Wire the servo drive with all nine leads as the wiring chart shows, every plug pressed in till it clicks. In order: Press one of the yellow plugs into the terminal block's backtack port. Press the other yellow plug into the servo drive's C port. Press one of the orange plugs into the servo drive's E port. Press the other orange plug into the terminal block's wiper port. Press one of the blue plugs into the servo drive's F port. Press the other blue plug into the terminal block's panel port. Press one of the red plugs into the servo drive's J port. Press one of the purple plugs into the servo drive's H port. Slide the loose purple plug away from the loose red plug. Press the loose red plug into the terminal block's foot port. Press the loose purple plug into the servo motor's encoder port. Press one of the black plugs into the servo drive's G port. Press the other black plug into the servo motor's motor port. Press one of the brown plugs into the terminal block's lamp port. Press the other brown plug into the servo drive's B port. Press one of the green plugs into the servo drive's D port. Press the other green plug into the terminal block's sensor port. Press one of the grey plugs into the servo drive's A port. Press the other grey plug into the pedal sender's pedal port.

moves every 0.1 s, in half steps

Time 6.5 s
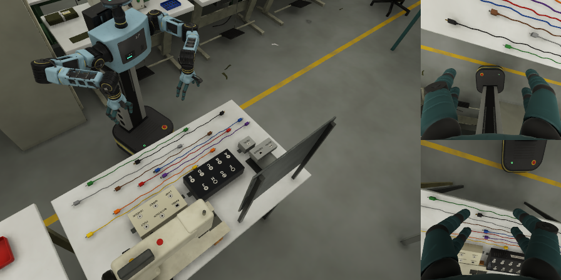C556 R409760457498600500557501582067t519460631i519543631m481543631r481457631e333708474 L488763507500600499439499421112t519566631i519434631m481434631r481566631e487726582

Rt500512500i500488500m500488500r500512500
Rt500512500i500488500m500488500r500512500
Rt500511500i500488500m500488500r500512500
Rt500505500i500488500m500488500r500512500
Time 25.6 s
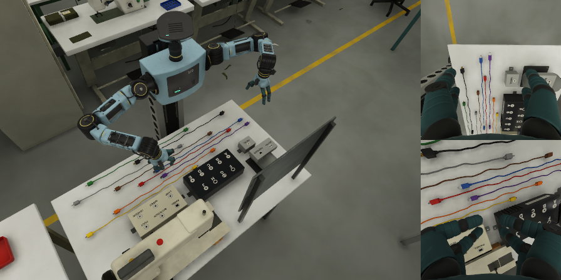C556 R470783405521595522587472541021t519481609i519519609m481522631r481478631e387743424 L583758501501600500560499420112t519566631i519434631m481434631r481566631e587729573

R613514566492476507500e596504441
R599508562486476511500e598486446
R580504555480476515500e592470455
R563502545477480516500e586458463
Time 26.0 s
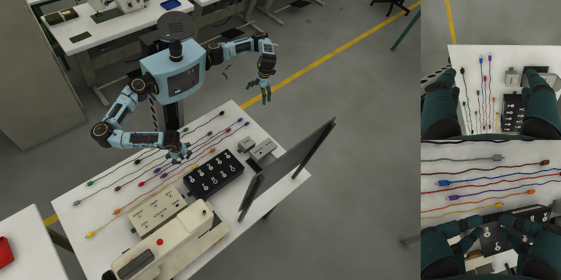C556 R487786415511598519581480555021t519481609i519519609m481522631r481478631e403742414 L584758501501600500560499420112t519566631i519434631m481434631r481566631e587729574

R546500533474482517500e573452472
R532500522475486515500e562452480 Le500500500
R520498514479490512500
R510500507482494509500e534468494
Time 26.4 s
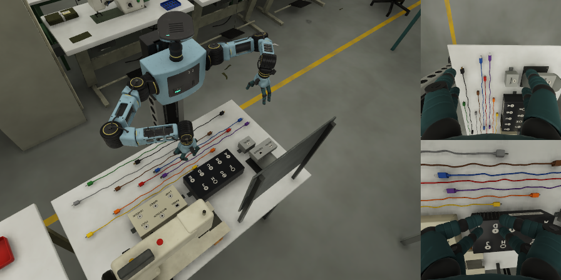C556 R494786419501600506577496564021t519481609i519519609m481522631r481478631e415735410 L584758501501600500560499420112t519566631i519434631m481434631r481566631e587728574

R505498504
hold
R499498502497500501500
hold
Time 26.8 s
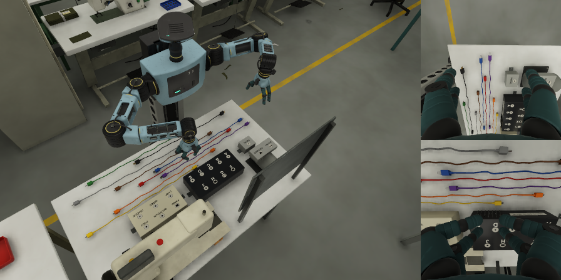C556 R494786419498600501576501564021t519481609i519519609m481522631r481478631e417732410 L584758501501600500560499420112t519566631i519434631m481434631r481566631e587729573

hold
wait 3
R496500498
hold
hold
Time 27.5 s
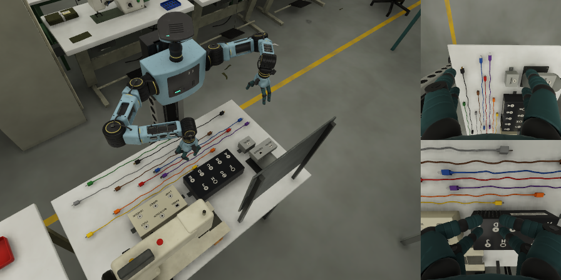C556 R494786419498600500576501565021t519481609i519519609m481522631r481478631e417732410 L584758501501600500560499420112t519566631i519434631m481434631r481566631e587729574

hold
Rm500499500r500501500
Rm500497500r500503500
hold
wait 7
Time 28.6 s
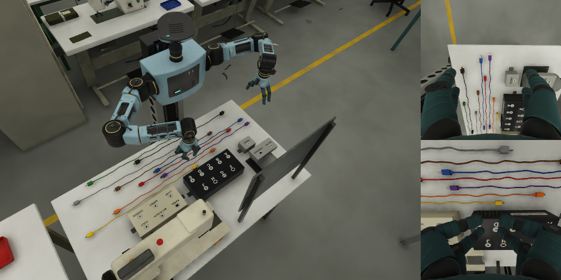C556 R494786419498600500576501564021t519481609i519519609m481520631r481480631e417732410 L584758501501600500560499420112t519566631i519434631m481434631r481566631e587729574

R505510504
R509524509
R516542512
R520558514
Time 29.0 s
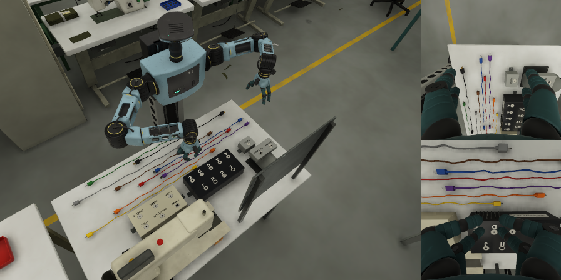C556 R496791420498600500576501564021t519481609i519519609m481520631r481480631e419733410 L584758501501600500560499420112t519566631i519434631m481434631r481566631e587729573

R523572513
R521582512e526526497
R515586509
R511588505
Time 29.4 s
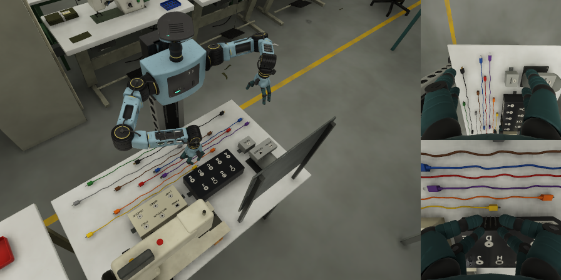C556 R499802421498600500576501564021t519481609i519519609m481520631r481480631e423738409 L584758501501600500560499420112t519566631i519434631m481434631r481566631e587729574

R505584503
R503578499
R499566497
R499552497
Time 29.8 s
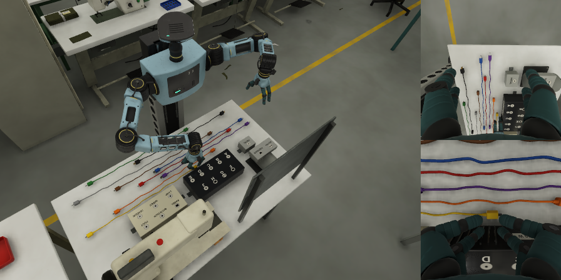C556 R501817421498600501576501564021t519481609i519519609m481520631r481480631e426743409 L584758501501600500560499420112t519566631i519434631m481434631r481566631e587729574

R499532497
hold
hold
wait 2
R498500504
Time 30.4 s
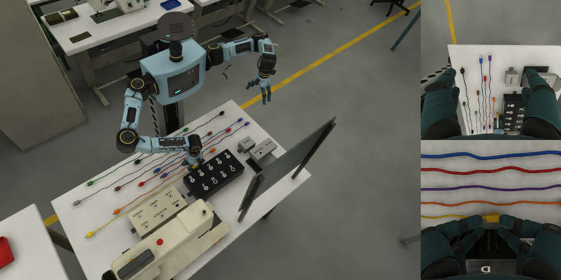C556 R501820421498600500576501565021t519481609i519519609m481520631r481480631e426745409 L584758501501600500560499420112t519566631i519434631m481434631r481566631e587729574

R499506506
R498510510
R498512508
R497510505
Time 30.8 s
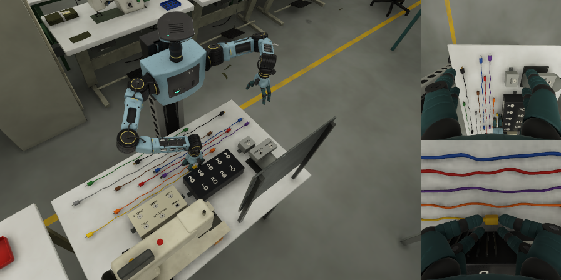C556 R501821422498600500576501565021t519481609i519519609m481520631r481480631e426746409 L584758501501600500560499420112t519566631i519434631m481434631r481566631e587729574

R498510504
R499512502
R499512502
R499512502
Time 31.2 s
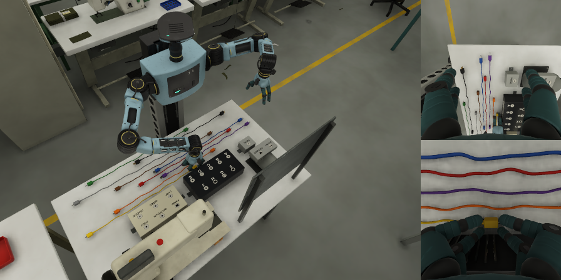C556 R501823422498600500576501564021t519481609i519519609m481520631r481480631e427747410 L584758501501600500560499420112t519566631i519434631m481434631r481566631e587729574

R499510502
R497510501
R499508502
R499508502
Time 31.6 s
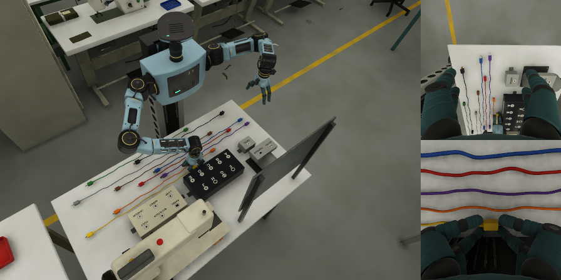C556 R501825422498600500576501564021t519481609i519519609m481520631r481480631e427747410 L584758501501600500560499420112t519566631i519434631m481434631r481566631e587729574

R499506502
R497498501
Rm500501500
Rm500502501
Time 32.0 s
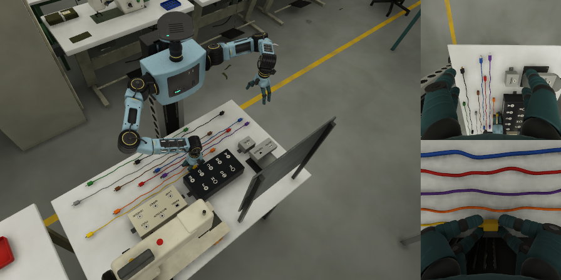C556 R501825422498600500576501564021t519481609i519519609m481519631r481480631e427747410 L584758501501600500560499420112t519566631i519434631m481434631r481566631e587729573

hold
Rm500502501
R499500502
hold
R499498502m500500499
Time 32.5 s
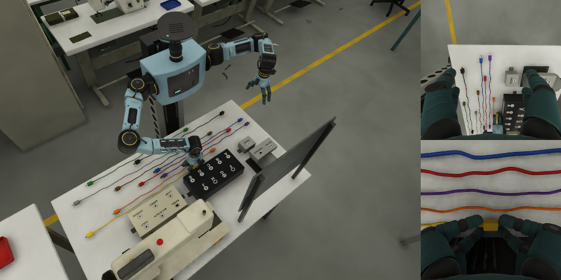C556 R501825422498600500576501564021t519481609i519519609m481520632r481480631e427747410 L584758502501600500560499420112t519566631i519434631m481434631r481566631e587729574

R496496503m500499499
R493496506
R492498507
R490498511
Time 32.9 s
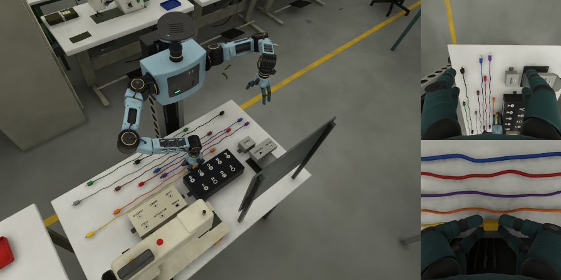C556 R500825423498600500576501565021t519481609i519519609m481520631r481480631e426747410 L584758501501600500560499420112t519566631i519434631m481434631r481566631e587729574

R489500510
R488500512
R488500512
R488498512
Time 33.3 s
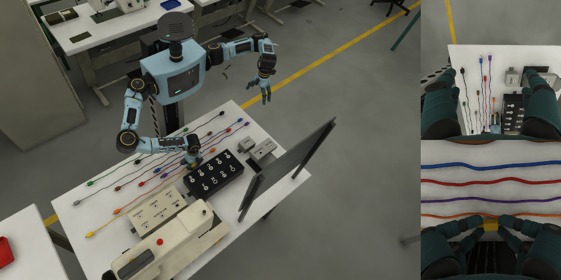C556 R499825425498600500576501565021t519481609i519519609m481520631r481480631e425747410 L584758501501600500560499420112t519566631i519434631m481434631r481566631e587729574

R488498512
R488498512
R489500515
R489500515
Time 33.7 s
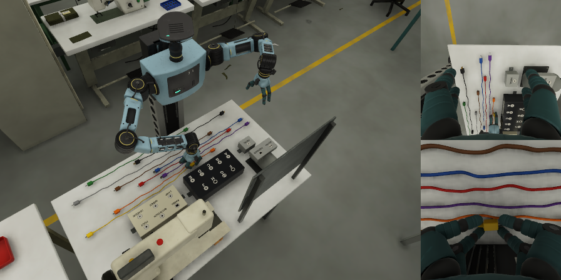C556 R497825427498600500576501565021t519481609i519519609m481520631r481480631e424747410 L584758501501600500560499420112t519566631i519434631m481434631r481566631e587729574

R489500515
R490498513
R490498513
R490500513
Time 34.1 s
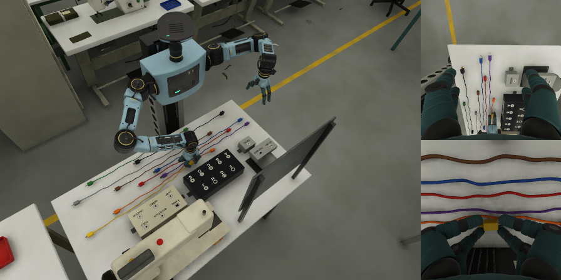C556 R495824429498600500576501564021t519481609i519519609m481520631r481480631e423748410 L584758501501600500560499420112t519566631i519434631m481434631r481566631e587729574

R490500513
R490500513
R490500513
R490500511
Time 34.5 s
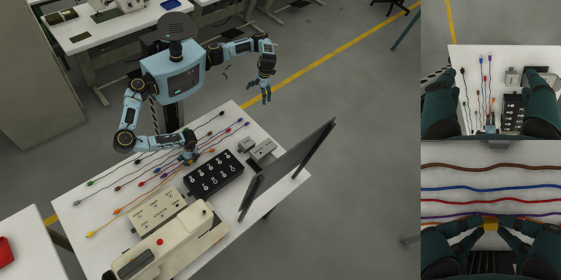C556 R494825431498600500576501564021t519481609i519519609m481520631r481480631e422748410 L584758501501600500560499420112t519566631i519434631m481434631r481566631e587729574

hold
R496500505
hold
hold
hold
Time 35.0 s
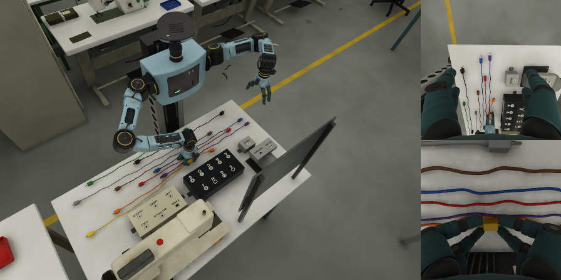C556 R494825432498600500576501564021t519481609i519519609m481520631r481480631e422748410 L584758501501600500560499420112t519566631i519434631m481434631r481566631e587729574

R500482500
R500464500
R501454498504506500500
R500452496508512502500
